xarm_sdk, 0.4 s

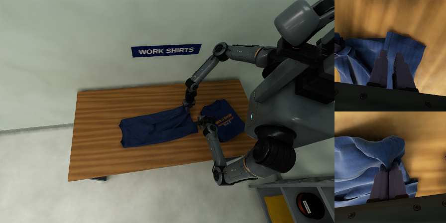R 365 -170 78, -10 14 -99, -81 -58 0, 6. L 245 -73 106, 19 -28 -94, -55 76 -34, 15. Base. Camera 392 502 1271, 9 -44 -89, -93 -36 8
right.set_servo_cartesian([365.5, -169.8, 78.2, 180.0, 9.7, -54.2])
right.set_gripper_position(54)
left.set_servo_cartesian([244.9, -73.5, 106.2, -160.2, -0.3, -144.0])
left.set_gripper_position(133)
base.move(0.0, 0.0, 0.0)

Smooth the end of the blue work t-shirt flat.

right.set_servo_cartesian([364.4, -173.3, 82.6, 179.8, 9.8, -54.2])
right.set_gripper_position(34)
left.set_servo_cartesian([244.8, -73.5, 106.2, -160.3, -0.3, -144.0])
base.move(-0.2, 0.0, 0.0)
